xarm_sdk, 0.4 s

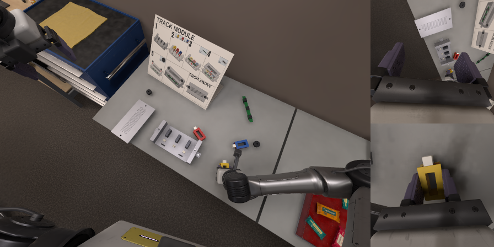R 296 -147 32, 35 6 -93, 15 -99 0, 36. L 400 417 424, 15 0 -99, 70 -71 11, 94. Base. Head 14 69. Camera 214 14 711, 35 9 -93, 25 -97 0
right.set_servo_cartesian([296.0, -146.9, 31.9, -179.9, -20.8, 8.6])
right.set_gripper_position(322)
left.set_servo_cartesian([399.6, 416.9, 424.4, 173.9, -6.2, 45.3])
left.set_gripper_position(850)
base.move(0.0, 0.0, 0.0)
head.move(14.4, 68.7)

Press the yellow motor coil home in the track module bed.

right.set_servo_cartesian([310.1, -112.4, 82.3, -180.0, -20.9, 31.9])
right.set_gripper_position(244)
left.set_servo_cartesian([399.9, 416.7, 424.4, 173.9, -6.2, 45.3])
base.move(0.0, 0.1, 0.0)
